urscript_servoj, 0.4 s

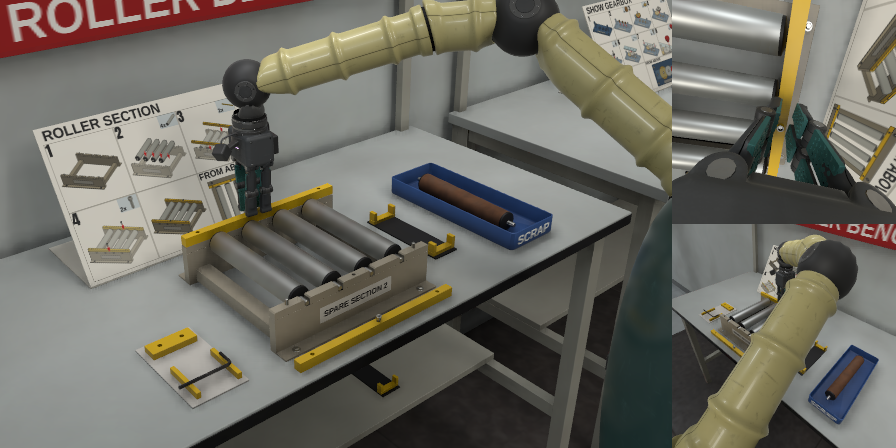R joints 123 8 46 68 -44 -73 -32, 900 8 116, 0 0 -100, 95 -33 0, 18. Torso joints 505. Camera -59 959 783, 55 -69 -47, -78 -62 -1
servoj([2.1388, 0.1385, 0.8028, 1.1788, -0.7607, -1.2787, -0.5520])
rq_move(215)
set_torso([0.505])

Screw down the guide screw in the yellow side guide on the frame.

servoj([2.0866, 0.2085, 0.9480, 1.2241, -0.9115, -1.3314, -1.3674])
